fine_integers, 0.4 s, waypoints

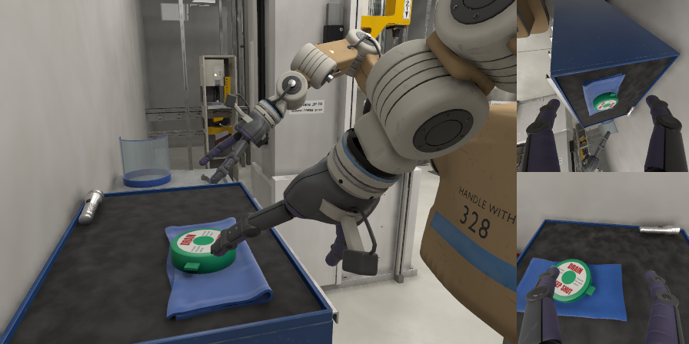R 476 -372 160, 76 5 -64, 5 -100 -1, 126, tips 0 -75 146, 0 74 147. L 438 -4 149, 27 -57 -78, 96 9 28, 126, tips 0 74 146, 0 -74 146. Camera 556 364 355, -23 -93 -27, -97 24 -1
47617,-37167,16018,-28192,-681,-13144,12610,0,-7468,14616,0,7381,14682,43827,-392,14942,17568,17542,-2875,12610,0,7411,14583,0,-7433,14647

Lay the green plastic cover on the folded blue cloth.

47538,-38246,16397,-28353,-539,-13193,12610,0,-7502,14606,0,7354,14675,43833,-378,14942,17573,17545,-2868,12610,0,7465,14578,0,-7424,14654
